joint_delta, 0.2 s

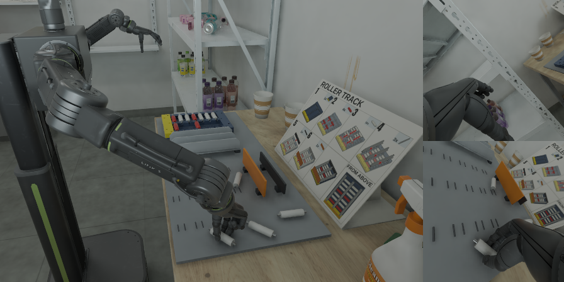R joints 88 80 -118 56 137 -55 -75, 423 -611 25, -15 -9 -98, 83 53 -17, 16, tips 13 22 105, 20 50 106, 6 51 106, -9 34 55, -18 32 50. L joints 133 116 -104 130 77 -68 16, 390 440 280, 31 0 -95, -95 0 -31, 81, tips 13 10 103, 18 -89 104, 3 -90 105, -11 -90 102, -24 -88 86. Torso joints 788. Base. Camera 252 -1100 541, 25 85 -46, 96 -28 0

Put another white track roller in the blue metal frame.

R499499499499501500499485t501515497i499497498m499495498r500500498l500500498 Lt500500500 B500500500
